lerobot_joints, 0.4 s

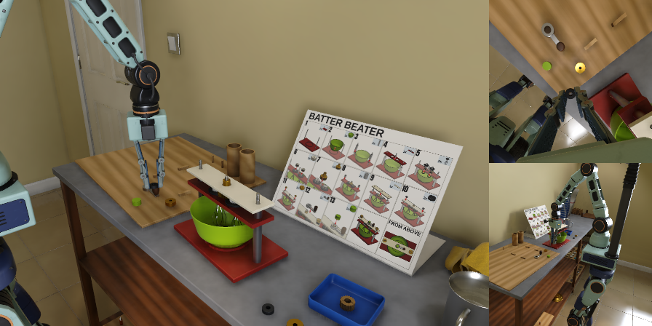R joints 13 21 5 127 -3 32 113, 403 -57 116, 0 0 -100, 87 -49 0, 21. Torso joints 436. Base. Camera -59 -905 559, 63 67 -39, 73 -68 0
{"j1.pos": 13.0, "j2.pos": 21.2, "j3.pos": 4.8, "j4.pos": 126.8, "j5.pos": -3.1, "j6.pos": 32.0, "j7.pos": 113.1, "grip.pos": 15, "t1.pos": 436.0, "forward.pos": 0.0, "left.pos": 0.0, "turn_left.pos": 0.0}

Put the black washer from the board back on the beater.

{"j1.pos": 16.7, "j2.pos": 14.4, "j3.pos": 3.8, "j4.pos": 117.1, "j5.pos": -1.2, "j6.pos": 48.6, "j7.pos": 106.8, "grip.pos": 0, "t1.pos": 436.0, "forward.pos": -0.1, "left.pos": -0.2, "turn_left.pos": 0.0}
